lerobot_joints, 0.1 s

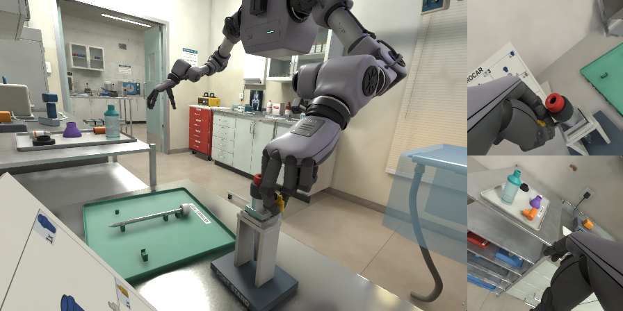R joints -41 61 132 14 -48 51, 344 -389 240, 0 0 -100, 100 0 0, 96, tips 15 -12 123, 26 105 124, 5 106 125, -16 106 122, -40 102 103. L joints -2 45 87 45 -45 2, 479 551 170, 6 -1 -100, -100 -7 -6, 2, tips 15 -39 124, 21 -48 123, 5 -63 126, -12 -43 56, -28 -40 51. Torso joints 626. Base. Camera 735 779 327, -57 -78 -26, -82 57 7
{"right_j1.pos": -41.1, "right_j2.pos": 61.2, "right_j3.pos": 131.7, "right_j4.pos": 14.0, "right_j5.pos": -48.4, "right_j6.pos": 51.3, "right_grip.pos": 100, "right_thumb_x.pos": 15.0, "right_thumb_y.pos": -12.0, "right_thumb_z.pos": 123.1, "right_index_x.pos": 25.9, "right_index_y.pos": 105.4, "right_index_z.pos": 124.4, "right_middle_x.pos": 5.0, "right_middle_y.pos": 106.2, "right_middle_z.pos": 125.3, "right_ring_x.pos": -16.1, "right_ring_y.pos": 106.2, "right_ring_z.pos": 121.7, "right_little_x.pos": -39.7, "right_little_y.pos": 102.0, "right_little_z.pos": 103.2, "left_j1.pos": -2.5, "left_j2.pos": 45.1, "left_j3.pos": 86.9, "left_j4.pos": 44.6, "left_j5.pos": -44.9, "left_j6.pos": 2.3, "left_grip.pos": 2, "left_thumb_x.pos": 15.2, "left_thumb_y.pos": -38.6, "left_thumb_z.pos": 123.5, "left_index_x.pos": 20.5, "left_index_y.pos": -47.9, "left_index_z.pos": 122.5, "left_middle_x.pos": 5.0, "left_middle_y.pos": -63.0, "left_middle_z.pos": 125.9, "left_ring_x.pos": -11.8, "left_ring_y.pos": -42.9, "left_ring_z.pos": 56.0, "left_little_x.pos": -27.7, "left_little_y.pos": -40.0, "left_little_z.pos": 51.1, "t1.pos": 626.2, "forward.pos": 0.0, "left.pos": 0.0, "turn_left.pos": 0.0}

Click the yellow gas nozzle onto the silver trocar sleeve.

{"right_j1.pos": -41.1, "right_j2.pos": 61.1, "right_j3.pos": 131.7, "right_j4.pos": 14.0, "right_j5.pos": -48.4, "right_j6.pos": 51.2, "right_grip.pos": 100, "right_thumb_x.pos": 15.0, "right_thumb_y.pos": -11.9, "right_thumb_z.pos": 123.1, "right_index_x.pos": 25.9, "right_index_y.pos": 105.4, "right_index_z.pos": 124.4, "right_middle_x.pos": 5.0, "right_middle_y.pos": 106.2, "right_middle_z.pos": 125.3, "right_ring_x.pos": -16.1, "right_ring_y.pos": 106.2, "right_ring_z.pos": 121.8, "right_little_x.pos": -39.7, "right_little_y.pos": 102.0, "right_little_z.pos": 103.2, "left_j1.pos": -3.7, "left_j2.pos": 47.5, "left_j3.pos": 90.1, "left_j4.pos": 43.9, "left_j5.pos": -45.7, "left_j6.pos": 5.9, "left_grip.pos": 10, "left_thumb_x.pos": 15.2, "left_thumb_y.pos": -33.6, "left_thumb_z.pos": 123.0, "left_index_x.pos": 21.0, "left_index_y.pos": -55.9, "left_index_z.pos": 123.0, "left_middle_x.pos": 5.0, "left_middle_y.pos": -67.0, "left_middle_z.pos": 124.8, "left_ring_x.pos": -11.7, "left_ring_y.pos": -42.5, "left_ring_z.pos": 57.5, "left_little_x.pos": -27.6, "left_little_y.pos": -39.6, "left_little_z.pos": 52.1, "t1.pos": 626.5, "forward.pos": 0.0, "left.pos": 0.1, "turn_left.pos": 0.0}
